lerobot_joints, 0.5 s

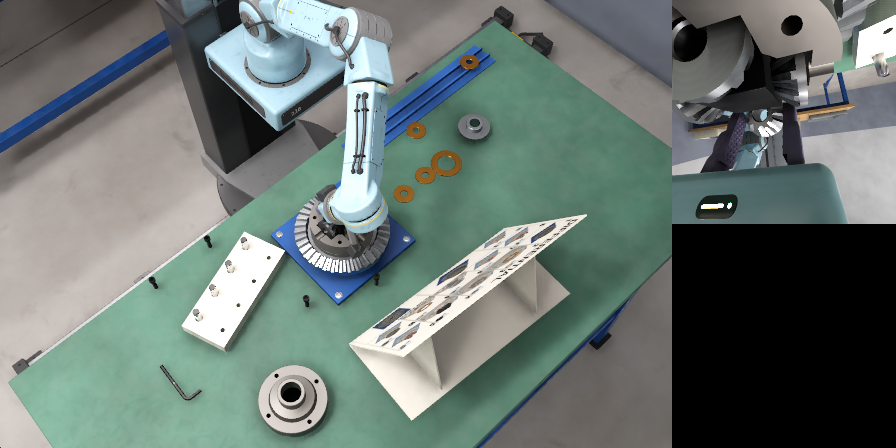R joints 1 56 -46 70 -26 118 97, 527 -244 113, -60 0 -80, 0 -100 0, 44. Torso joints 486. Base. Camera 1175 -712 1453, -39 30 -87, 66 75 -4
{"j1.pos": 0.8, "j2.pos": 55.7, "j3.pos": -45.6, "j4.pos": 70.3, "j5.pos": -26.5, "j6.pos": 117.8, "j7.pos": 97.3, "grip.pos": 61, "t1.pos": 486.0, "forward.pos": 0.0, "left.pos": 0.0, "turn_left.pos": 0.0}

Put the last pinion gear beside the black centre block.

{"j1.pos": 0.9, "j2.pos": 56.2, "j3.pos": -45.5, "j4.pos": 70.2, "j5.pos": -26.0, "j6.pos": 117.4, "j7.pos": 97.5, "grip.pos": 48, "t1.pos": 486.0, "forward.pos": 0.0, "left.pos": 0.0, "turn_left.pos": 0.0}
